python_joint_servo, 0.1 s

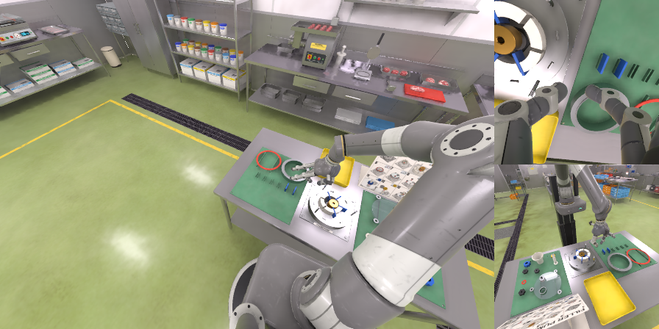R joints 24 40 33 109 -38 46 -87, 573 46 162, -1 8 -100, -15 99 8, 24, tips 0 -25 176, 30 124 157, 0 22 178, -30 125 157. Torso joints 906. Base. Camera 8 187 911, 55 25 -80, 41 -91 0
arm.servo_j([0.421, 0.690, 0.584, 1.907, -0.656, 0.801, -1.525])
arm.gripper.move(0.024)
arm.move_thumb(0.000, -0.025, 0.176)
arm.move_index(0.030, 0.124, 0.157)
arm.move_middle(0.000, 0.022, 0.178)
arm.move_ring(-0.030, 0.125, 0.157)
torso.move(0.906)
base.move(0.000, 0.000, 0.000)

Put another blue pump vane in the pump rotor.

arm.servo_j([0.336, 0.669, 0.567, 1.939, -0.625, 0.761, -1.355])
arm.move_thumb(0.000, -0.024, 0.177)
arm.move_index(0.030, 0.123, 0.158)
arm.move_ring(-0.030, 0.126, 0.157)
